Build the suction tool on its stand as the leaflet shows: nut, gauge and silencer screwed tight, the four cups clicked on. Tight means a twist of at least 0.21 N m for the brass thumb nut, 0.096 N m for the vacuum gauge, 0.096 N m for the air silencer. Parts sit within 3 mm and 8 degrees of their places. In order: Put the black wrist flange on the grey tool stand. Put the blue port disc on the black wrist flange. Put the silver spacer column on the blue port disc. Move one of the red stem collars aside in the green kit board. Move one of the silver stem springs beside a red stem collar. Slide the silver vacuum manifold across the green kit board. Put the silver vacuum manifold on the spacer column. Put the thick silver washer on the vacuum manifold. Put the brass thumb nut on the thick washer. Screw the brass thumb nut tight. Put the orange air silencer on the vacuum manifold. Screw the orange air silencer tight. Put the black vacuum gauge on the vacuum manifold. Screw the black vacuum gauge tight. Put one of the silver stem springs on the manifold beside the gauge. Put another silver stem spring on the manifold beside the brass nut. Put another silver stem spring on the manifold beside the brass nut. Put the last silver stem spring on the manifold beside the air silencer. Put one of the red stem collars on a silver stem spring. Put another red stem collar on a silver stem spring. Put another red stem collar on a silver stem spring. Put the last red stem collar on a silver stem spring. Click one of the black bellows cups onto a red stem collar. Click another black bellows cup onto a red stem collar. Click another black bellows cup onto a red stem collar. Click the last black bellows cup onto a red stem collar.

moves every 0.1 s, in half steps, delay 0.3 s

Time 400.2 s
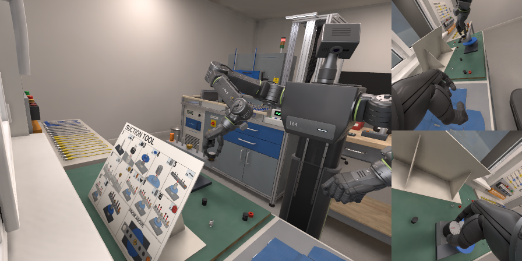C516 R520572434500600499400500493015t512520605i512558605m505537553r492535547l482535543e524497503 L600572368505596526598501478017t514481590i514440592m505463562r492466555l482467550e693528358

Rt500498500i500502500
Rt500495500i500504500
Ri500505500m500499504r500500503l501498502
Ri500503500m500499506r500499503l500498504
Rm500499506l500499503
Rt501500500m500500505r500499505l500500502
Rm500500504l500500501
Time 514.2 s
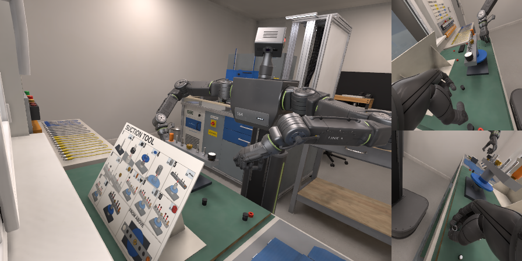C516 R473610518516598509549500413009t513527604i520548606m505549606r492533555l482533550e481524586 L547572404505596526598501478017t514481590i514440592m505463562r492466555l482467550e641528395

Rt500504498i499495499m500496499l500500498
Rt500505499
Rr500500499l500501499
hold
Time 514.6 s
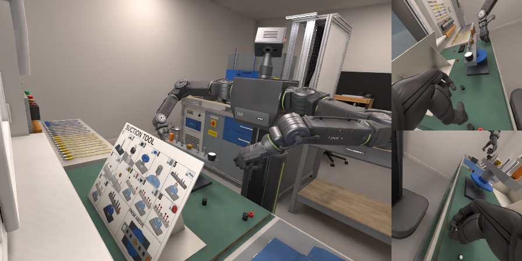C516 R473610518516598509549500413008t513527604i520547605m505548605r492534554l482533549e481524586 L547572404505596526598501478017t514481590i514440592m505463562r492466555l482467550e641528395

Rr500500499
Rl501500499
hold
R501496502
R501488502
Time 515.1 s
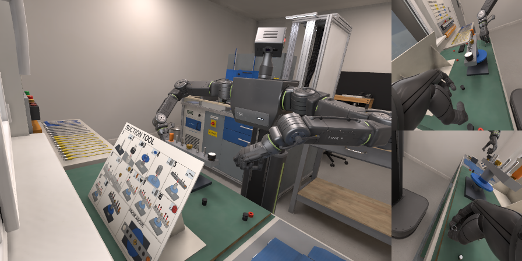C516 R473610518516598509549500413006t513527605i520546606m505547605r492534553l482534548e481524586 L547572404505596526598501478017t514481590i514440592m505463562r492466555l482467550e641528395

R500478500
R499470498
R499466498
R499464498
R499468498
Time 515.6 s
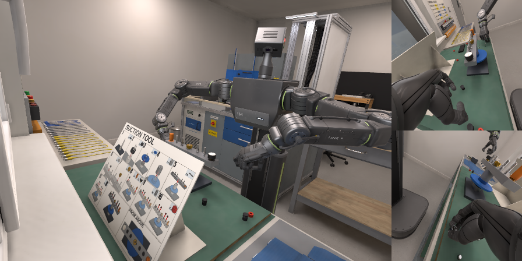C516 R473609518516598508548500413006t513527605i520546606m505547605r492534552l482533547e481523587 L547572404505596526598501478017t514481590i514440592m505463562r492466555l482467550e641528395

hold
R500490500
hold
hold
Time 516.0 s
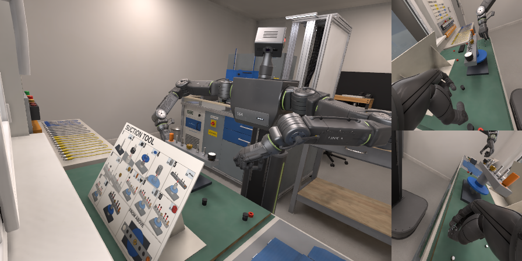C516 R472604517515598508549500413006t513527605i520546606m505547605r492534552l482533547e482522589 L547572404505596526598501478017t514481590i514440592m505463562r492466555l482467550e641528395

hold
R506464487500504500500
R507428473500510500500
R511398460500514500500
R513388454500516500500
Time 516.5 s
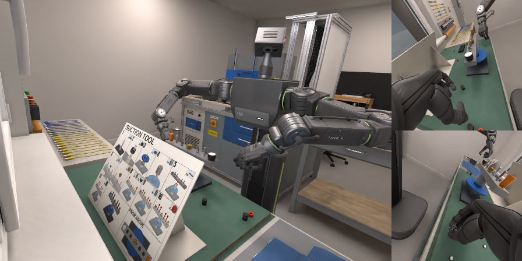C516 R472602517516598509548500413006t513527605i520546606m505547605r492534552l482533547e482522589 L547572404505596526598501478017t514481590i514440592m505463562r492466555l482467550e641528395

R515384452500516500500
R513384452500518500500
R514386448500520500500
R516394440500522500500
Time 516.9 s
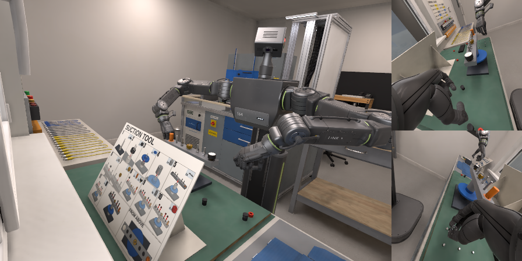C516 R473589512516598508543500410006t513527605i520546606m505547605r492534552l482533547e484520591 L547572404505596526598501478017t514481590i514440592m505463562r492466555l482467550e641528395

R522410421500528500500
R529428404501534498500e467472447
R530446390499538498500e460464433
R531460386498540499500e459462422
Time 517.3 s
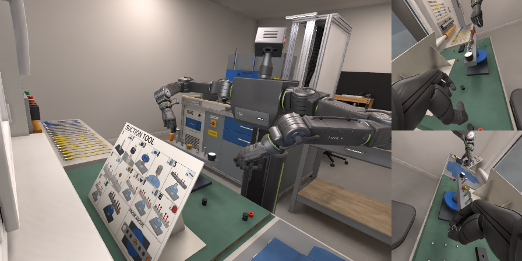C516 R475572504516598506534501406006t513527605i520546606m505547605r492534552l482533547e484518591 L547572404505596526598501478017t514481590i514440592m505463562r492466555l482467550e641528395

R528480398498538499500e464468426
R525498416498532499500e471480434
R517514445
R510522472498510501500
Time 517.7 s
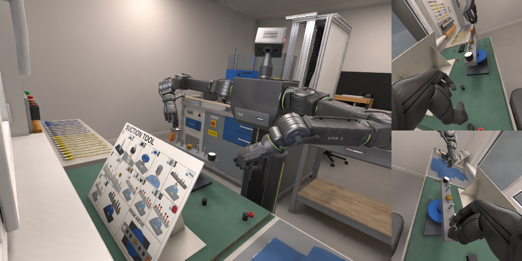C516 R479560486518598504513501401006t513527605i520546606m505547605r492534552l482533547e478513581 L547572404505596526598501478017t514481590i514440592m505463562r492466555l482467550e641528394

R505518491
hold
hold
R501500502
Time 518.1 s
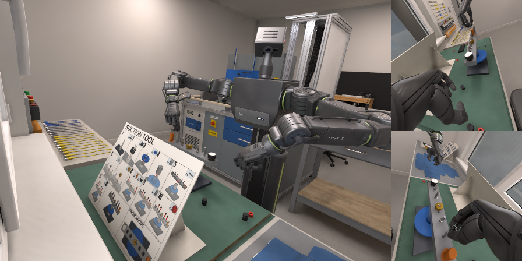C516 R482561475518598501500501400006t513527605i520546606m505547605r492534552l482533547e474510572 L547572404505596526598501478017t514481590i514440592m505463562r492466555l482467550e641528395

hold
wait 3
R501500502
hold
hold
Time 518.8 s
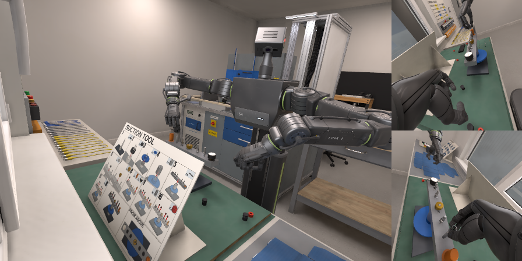C516 R482562475517598500499500400006t513527605i520546606m505547605r492534552l482533547e474511572 L547572404505596526598501478017t514481590i514440592m505463562r492466555l482467550e641528395

R501502502500502500500
R502506501
R502510501
R502512501
R502510501
R501508502
R501506502
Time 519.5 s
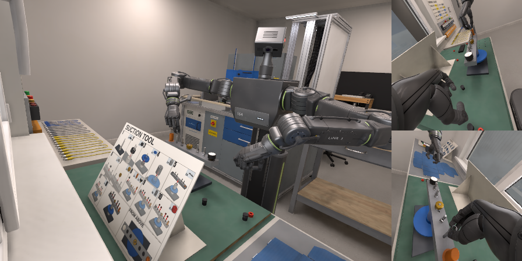C516 R482563475517598500498500400006t513527605i520546606m505547605r492534552l482533547e474511572 L547572404505596526598501478017t514481590i514440592m505463562r492466555l482467550e641528395

R501506502
R501506502
R501506502
Ri500498500
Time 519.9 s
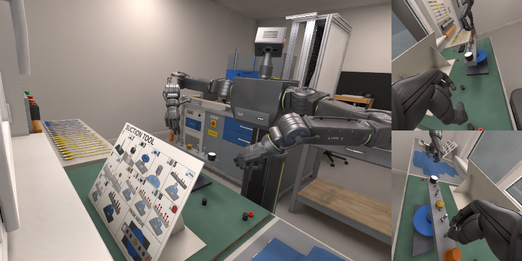C516 R482565475518598500498500400005t513528605i520545606m505546605r492534552l482533547e473512572 L547572404505596526598501478017t514481590i514440592m505463562r492466555l482467550e641528395

R501502502
Rt500504499l500500501
Rm500498499
Rt500503499r500500501
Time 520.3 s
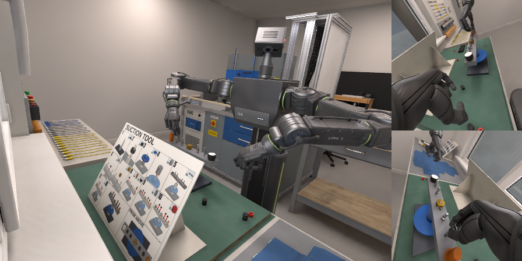C516 R482566475517598500498500400006t513528605i520546606m505547606r492534552l483533547e473512572 L547572404505596526598501478017t514481590i514440592m505463562r492466555l482467550e641528395

Ri499498499
R502502501
R502510501r500500501l500500501
R501516502
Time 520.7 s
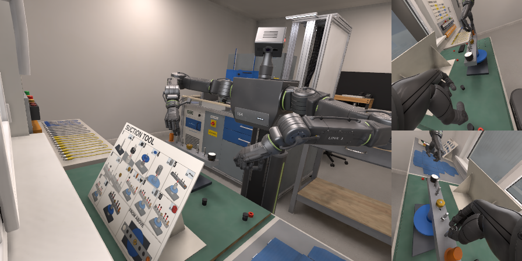C516 R482566475517598500498500400006t513528605i521546606m505547606r492534553l482533548e473512572 L548572404505596526598501478017t514481590i514440592m505463562r492466555l482467550e641528395

R501520502t501505499
R501520502r500500499l500500499
R501522502t500504499i499500499m500499499
R501522502i499499499m500498499
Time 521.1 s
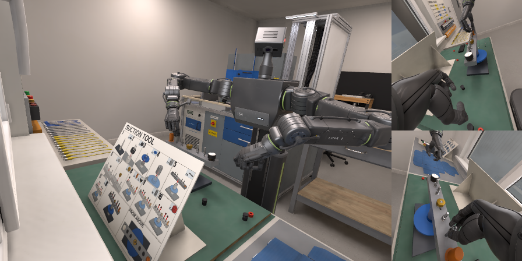C516 R482567474518598500498500400006t512527605i520546606m505547605r492534554l482533549e473512572 L548572404505596526598501478017t514481590i514440592m505463562r492466555l482467550e641528395

R502524501
R502524501i500499500
R501522502r500500499
R501516502
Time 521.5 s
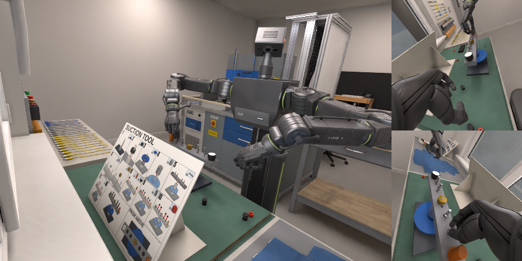C516 R482570475517598500498500400003t513530604i520545605m505547605r492534553l482533548e473513571 L548572404505596526598501478017t514481590i514440592m505463562r492466555l482467550e641528395

hold
R502514501
hold
hold
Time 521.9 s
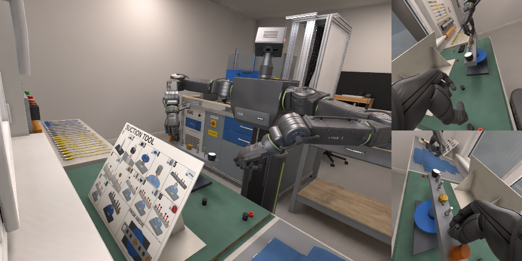C516 R482573475517598500498500400002t513531604i520545605m505546605r492534552l482533548e473514571 L548572405505596526598501478017t514481590i514440592m505463562r492466555l482467550e641528395

hold
R504508501
R504498501
hold
hold
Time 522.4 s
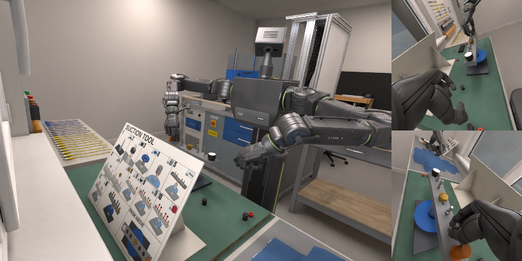C516 R482574475517598500498500400004t513529604i520546606m505546605r492534552l482533548e473514571 L548572404505596526598501478017t514481590i514440592m505463562r492466555l482467550e641528395

hold
hold
hold
Ri499500499m500499499
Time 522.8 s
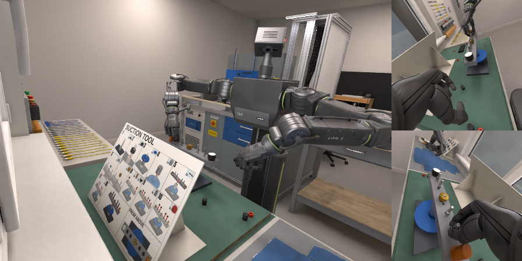C516 R482573475517598500498501400005t513529604i520546606m505546605r492534552l482533548e473514571 L547572404505596526598501478017t514481590i514440592m505463562r492466555l482467550e641528395

Rt500501500i500502500m500501500r500500501
Rt500497500i500506500m501505500r500500502l501500501
Rt500495500i500507500m501508500r500500503l500500502
Ri500507500r500500502
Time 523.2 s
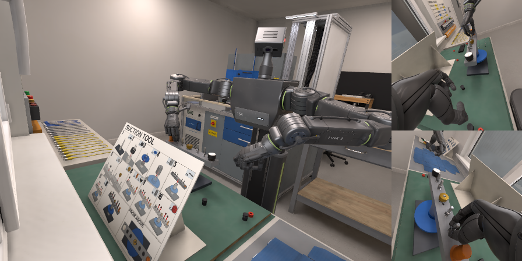C516 R482573475518598500498500400005t513529604i520546606m505547605r492534552l482533548e473514571 L547572404505596526598501478017t514481590i514440592m505463562r492466555l482467550e641528395

Ri500504500
Rt500498500r500500501
hold
hold
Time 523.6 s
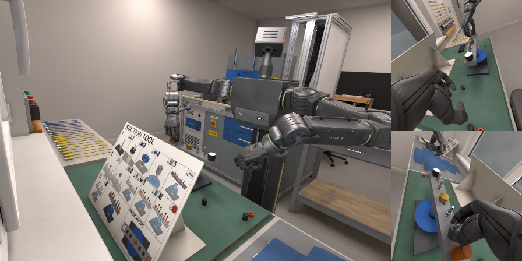C516 R482574475518598500498501400016t513525604i520553605m506554605r492534555l482533549e473514571 L547572404505596526598501478017t514481590i514440592m505463562r492466555l482467550e641528395

hold
R502476501t500497500i500503500m500503500
R500454500t500496500i500505500m500504500
R482434505496506501500t500496500i500504500
R461434514494514500500
R429456530491526502500e519494543
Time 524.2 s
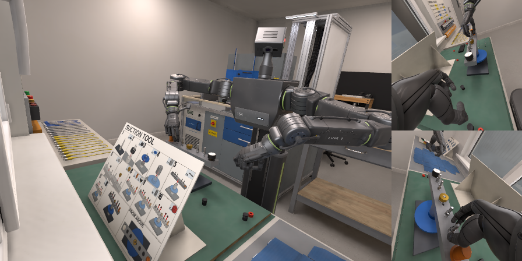C516 R482572474518598500498500400022t513522604i520556605m506557605r492534556l482533550e473514571 L547572404505596526598501478017t514481590i514440592m505463562r492466555l482467550e641528395

R405486544491534502500
R391518555493538502500
R388540560493540502500
R387554562495540503500
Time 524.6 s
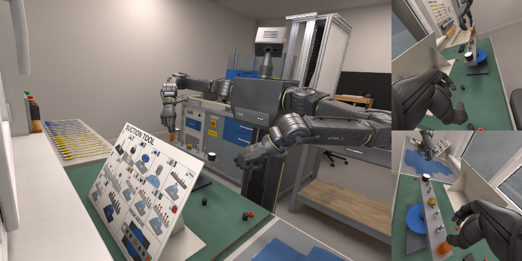C516 R475563477517598495489497401027t513519604i520559606m506559605r492534556l482533550e475513575 L548572404505596526598501478017t514481590i514440592m505463562r492466555l482467550e641528395

R385560562495542503500
R384564561498542501500
R386570560500544500500
R391574555502544499500
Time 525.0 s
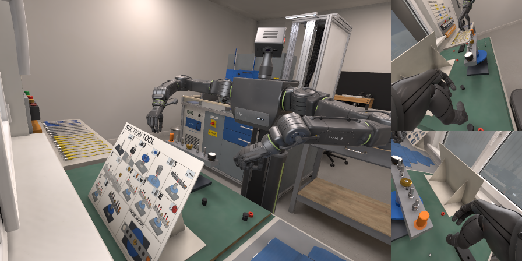C516 R456569486514598488468493406027t513519604i520559605m506559605r492534556l482533550e479516584 L547572404505596526598501478017t514481590i514440592m505463562r492466555l482467550e641528395

R397578550505546497500e483506479
R398584545507548496500
R400586539509548496500
R415578530507540496500
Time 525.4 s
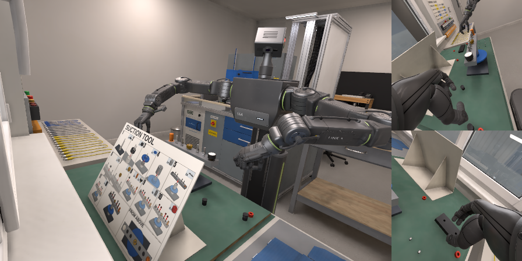C516 R438580495512598484446493416027t513519604i520559605m506559605r492534556l482533550e480518585 L547572404505596526598501478017t514481590i514440592m505463562r492466555l482467550e641528395

R436564522507530498500
R463550513504520499500
R484538506
R496524501
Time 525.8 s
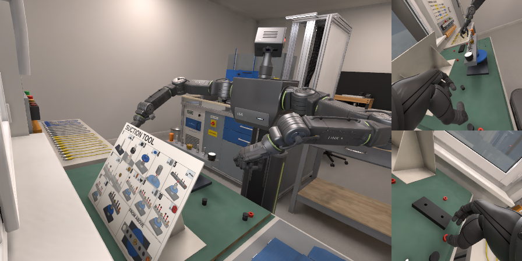C516 R422594502512598486427499432027t513519604i520559605m506559605r492534556l482533550e476520579 L547572404505596526598501478017t514481590i514440592m505463562r492466555l482467550e641528395

R500512500
R502504501500500500500
hold
hold
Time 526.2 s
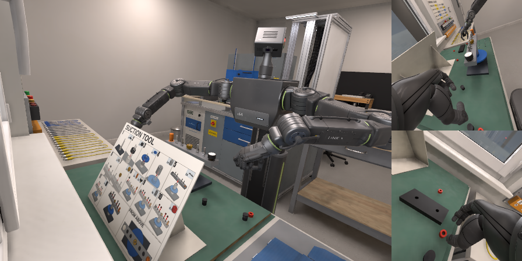C516 R418600503511598486422500437027t513519604i520559606m506559605r492534556l482533550e474522575 L547572404505596526598501478017t514481590i514440592m505463562r492466555l482467550e641528395

R502498501
hold
R502508499
R505524495
R507540496
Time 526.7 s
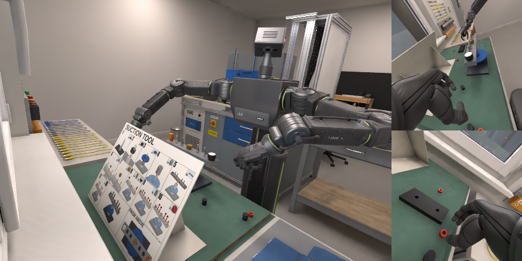C516 R418600503511598486422500437027t513519604i520559605m506559605r492534556l482533550e474522574 L547572404505596526598501478017t514481590i514440592m505463562r492466555l482467550e641528395

R509544496
R509540498
R507528498
R504520499
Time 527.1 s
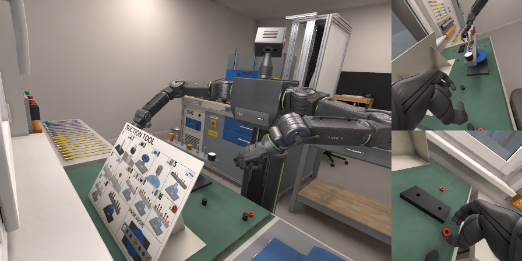C516 R419604502512598486422500437027t513519604i520559605m506559605r492534556l482533550e474523573 L547572404505596526598501478017t514481590i514440592m505463562r492466555l482467550e641528395

R502514501
R502510501
R502506501
hold
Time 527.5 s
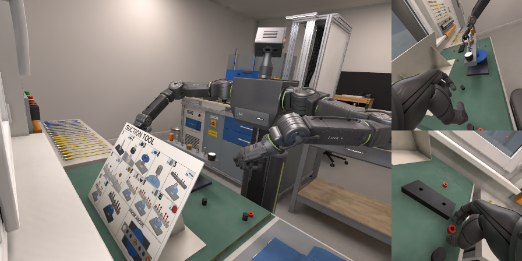C516 R420610502512598486422500437027t513519604i520559605m506559605r492534556l482533550e473526571 L547572404505596526598501478017t514481590i514440592m505463562r492466555l482467550e641528395

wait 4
Re499494496
hold
hold
R504498501
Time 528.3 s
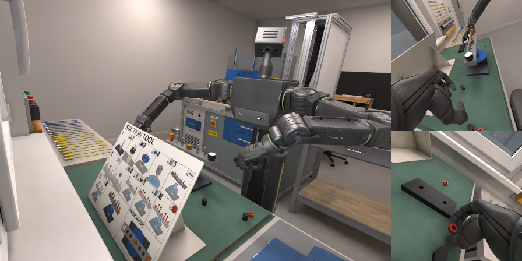C516 R420611502511598486422500437027t513519604i520559605m506559605r492534556l482533550e473526570 L547572404505596526598501478017t514481590i514440592m505463562r492466555l482467550e641528395

hold
hold
hold
Rt500505500i500494500m500495500
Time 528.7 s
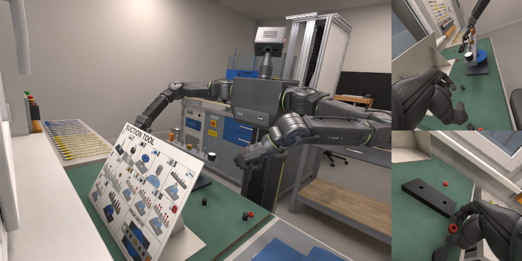C516 R420611502511598486422500437027t513519604i520559605m506559605r492534556l482533550e473526570 L547572404505596526598501478017t514481590i514440592m505463562r492466555l482467550e641528395

Rm500490500
Rt500505500i500494500m500496500
Rt500504500i500494500m500495500
Rt500503500
Rt500504500
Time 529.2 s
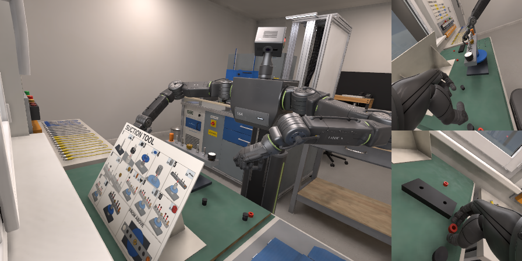C516 R420611502511598486422500437023t513521604i520557606m506557605r492534556l482533550e473526570 L547572404505596526598501478017t514481590i514440592m505463562r492466555l482467550e641528395

Rt500503499i499498499m500500499r500500499
Ri499498499m499500499r500500498l501500499
Rr500500497l501500498
Rt501504499i500497499m500498500
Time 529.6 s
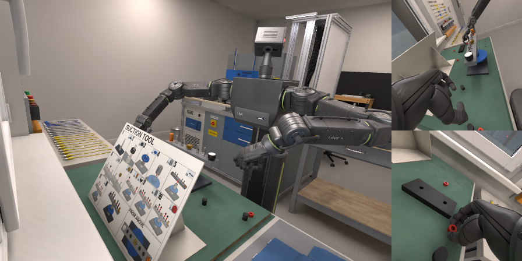C516 R420611502511598486422500437014t513525605i520551606m506551605r492534556l482533550e473526570 L547572404505596526598501478017t514481590i514440592m505463562r492466555l482467550e641528395

Rl500500498
hold
hold
hold
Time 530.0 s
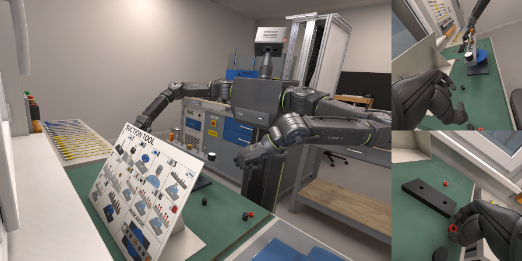C516 R420611502511598486422500437013t512525604i520551606m505551605r492534553l482533548e473526570 L547572404505596526598501478017t514481590i514440592m505463562r492466555l482467550e641528395

R502494501
R502488501
R502478501
R501470502
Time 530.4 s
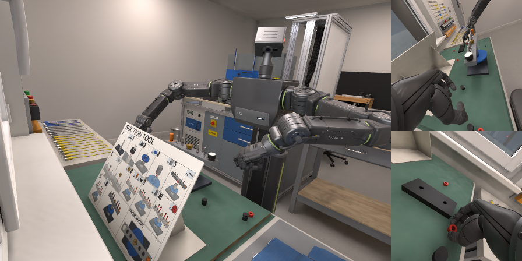C516 R420611502511598486422500437013t513525604i520550605m506551605r492534553l482533547e473526570 L547572404505596526598501478017t514481590i514440592m505463562r492466555l482467550e641528395

R499466502
R499464504
R499470504
R501480502
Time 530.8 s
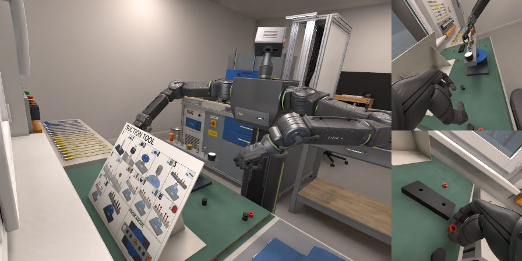C516 R420608502511598486422500437013t513525604i520550605m506551605r492534553l482533547e473525571 L547572404505596526598501478017t514481590i514440592m505463562r492466555l482467550e641528395

hold
hold
hold
R525474478505490495500
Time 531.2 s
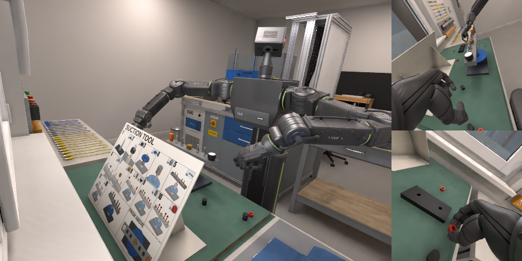C516 R419603502511598486422500437013t513525604i520550605m506551605r492534553l482533547e474523573 L547572404505596526598501478017t514481590i514440592m505463562r492466555l482467550e641528395

R548452455511478491500
R568430434516468486500
R578422428519464484500e486466469
R587416426517462484500e489464466
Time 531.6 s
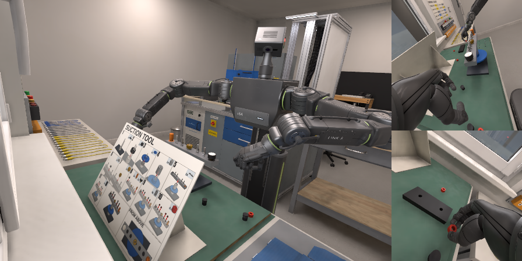C516 R421602501513598488424502435013t513525604i520550605m506551605r492534553l482533547e474523573 L547572404505596526598501478017t514481590i514440592m505463562r492466555l482467550e641528395

R592414430514462485500e489460464
R596416437511460489500
R596416444506458493500
R601416451503456497500
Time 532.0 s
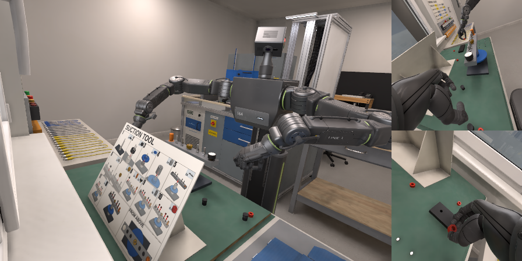C516 R433589489522598501438514423013t513525604i520550605m506551605r492534553l482533547e472518570 L547572404505596526598501478017t514481590i514440592m505463562r492466555l482467550e641528395

R602416455498456499500t502503500i499498500r500501499
R606418461496456501500
R611424466491454502500
R616436478485456502500e505482512
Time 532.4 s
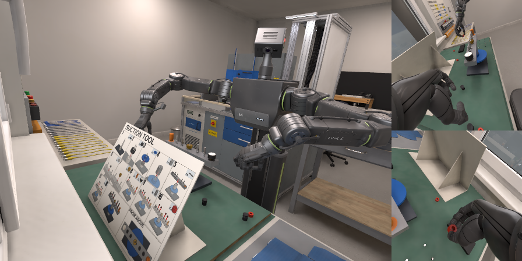C516 R447578481524597509456519412013t513525604i520550605m506551605r492534553l482533547e472513566 L547572404505596526598501478017t514481590i514440592m505463562r492466555l482467550e641529395

R621448490479458502500
R612466502476464504500
R598480506476470504500
R567500506483478502500
